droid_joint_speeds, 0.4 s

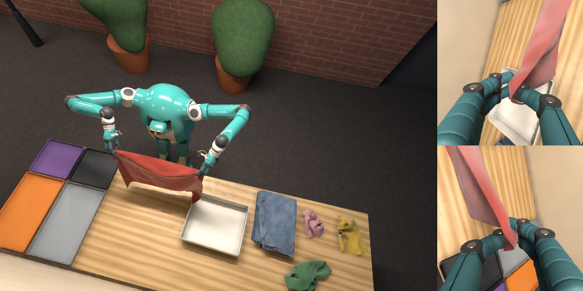R joints 100 75 -53 126 -94 82 -95, 442 -140 1220, 63 22 -74, 77 -19 61, 0, tips 0 1 142, 12 1 147, -12 4 149. L joints 51 113 -26 108 -55 57 -156, 451 371 1223, 61 -37 -70, -79 -20 -58, 0, tips 0 5 145, 12 -3 147, -12 -2 146. Torso joints 489. Base. Camera 940 517 2483, -48 -6 -87, -21 98 5

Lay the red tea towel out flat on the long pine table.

[0.01, -0.01, 0.00, 0.00, 0.00, 0.01, 0.01, 1.00, 0.000, 0.000, 0.000, 0.000, 0.000, 0.000, 0.000, 0.000, 0.000, 0.00, 0.01, -0.01, -0.01, 0.02, -0.01, -0.02, 1.00, 0.000, 0.000, 0.000, 0.000, 0.000, 0.000, 0.000, 0.000, 0.000, 0.000, -0.055, -0.144, -0.019]
